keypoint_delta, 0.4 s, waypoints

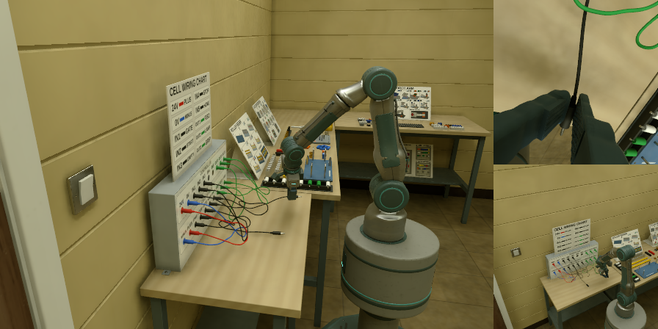R 186 644 1410, 6 93 36, -2 -36 93, 9. Base. Camera 716, 0 34 94, 100 0 0

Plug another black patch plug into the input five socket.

R460440501523503474547509461
